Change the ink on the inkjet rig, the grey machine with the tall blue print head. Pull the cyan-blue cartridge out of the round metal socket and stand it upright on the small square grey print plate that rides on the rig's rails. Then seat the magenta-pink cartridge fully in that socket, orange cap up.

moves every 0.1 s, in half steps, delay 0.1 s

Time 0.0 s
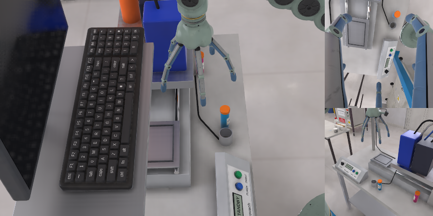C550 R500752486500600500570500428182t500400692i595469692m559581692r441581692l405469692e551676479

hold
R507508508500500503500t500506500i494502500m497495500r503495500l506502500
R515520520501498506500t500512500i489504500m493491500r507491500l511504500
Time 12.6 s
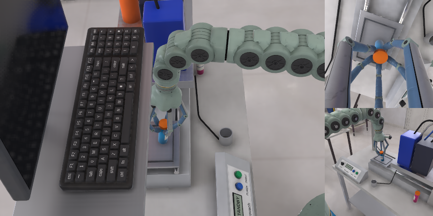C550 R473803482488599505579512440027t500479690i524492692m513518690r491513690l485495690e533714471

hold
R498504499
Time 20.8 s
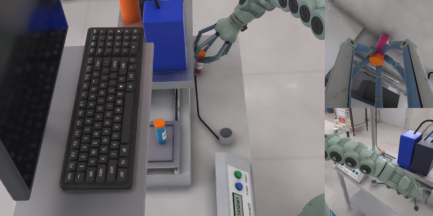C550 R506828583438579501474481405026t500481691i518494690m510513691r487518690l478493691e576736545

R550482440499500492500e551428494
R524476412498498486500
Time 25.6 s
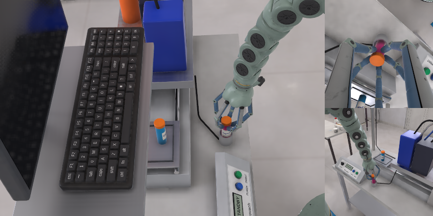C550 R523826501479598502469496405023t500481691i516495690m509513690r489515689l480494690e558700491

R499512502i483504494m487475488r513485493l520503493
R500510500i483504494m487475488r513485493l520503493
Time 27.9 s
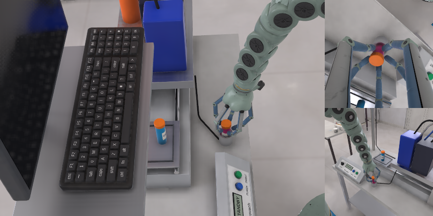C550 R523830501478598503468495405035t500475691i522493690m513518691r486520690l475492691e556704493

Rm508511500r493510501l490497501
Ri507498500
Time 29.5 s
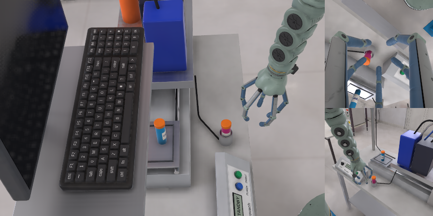C550 R546813500478597502469495405064t500461691i537488691m523531691r477531691l463488692e577686496

hold
hold
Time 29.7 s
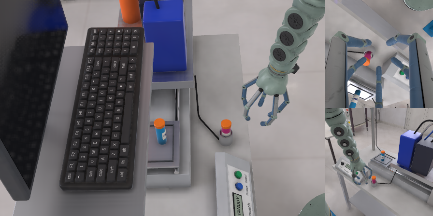C550 R547813500478598503468495405064t500461691i537488691m523531691r477531691l463488692e577685495

hold
hold
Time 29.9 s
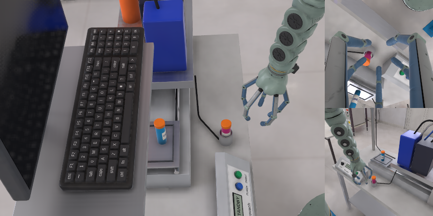C550 R547813500478598503468495405064t500461691i537488691m523531691r477531691l463488692e577685495

hold
hold
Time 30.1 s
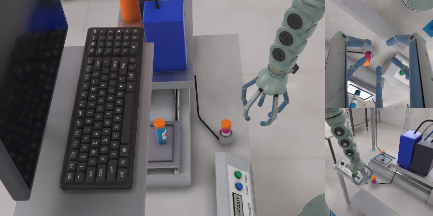C550 R547813500478598503468495405064t500461691i537488691m523531691r477531691l463488692e577685495

hold
hold
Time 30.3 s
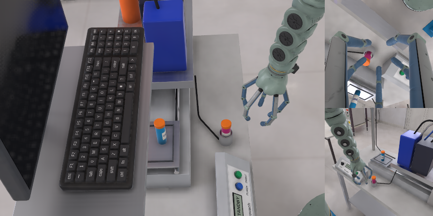C550 R547813500478598503468496405064t500461691i537488691m523531691r477531691l463488692e577685495

hold
hold
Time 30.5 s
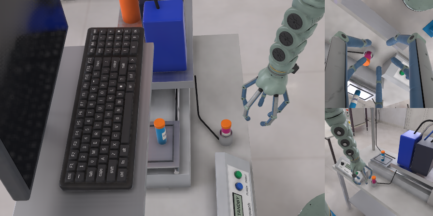C550 R547813500478598503468495405064t500461691i537488691m523531691r477531691l463488692e577685495

done
